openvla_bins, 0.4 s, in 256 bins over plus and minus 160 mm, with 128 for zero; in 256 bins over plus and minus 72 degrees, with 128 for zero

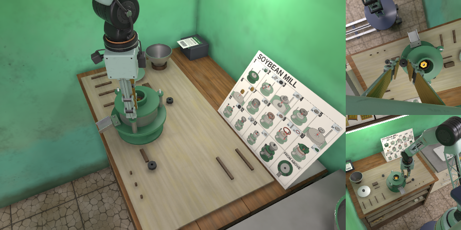R -136 -24 892, 0 70 72, -1 -72 70, 29. Base. Camera 835, 0 -70 -72

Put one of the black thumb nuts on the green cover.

128 133 134 128 128 128 22 128 128 128
